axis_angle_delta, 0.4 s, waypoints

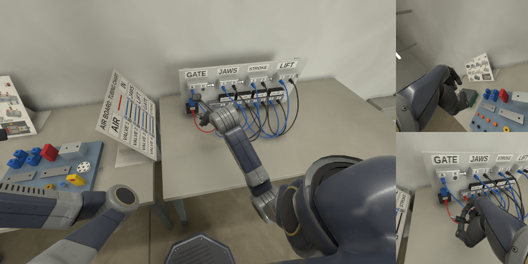R 538 -209 1028, 39 35 -86, 68 -73 1, 2, tips 18 34 106, 20 58 108, 7 45 62, -10 43 56, -22 42 51. L 481 420 1209, 47 33 -82, -67 -47 -57, 9, tips 17 -30 106, 18 -65 108, 7 -43 74, -10 -40 66, -21 -39 59. Base. Head -20 50. Camera 106 -27 1514, 60 -22 -77, -34 -94 0

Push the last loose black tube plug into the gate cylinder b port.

right position: 2.9 -2.3 2.9; rotation: 0.08 0.03 -1.00 17.2; gripper: 0.0; thumb: 0.2 0.9 -0.4; index: 0.0 -0.9 -0.5; middle: 0.0 -0.1 0.1; ring: 0.0 0.0 0.0; little: 0.0 0.0 0.1
left position: 0.0 0.0 0.0; rotation: -0.68 -0.02 0.73 0.8; gripper: 0.9; thumb: 0.0 0.1 -0.1; index: 0.0 0.1 0.0; middle: 0.0 0.0 0.0; ring: 0.0 -0.1 -0.1; little: 0.0 0.0 0.0
base: 0.0 0.0 0.0
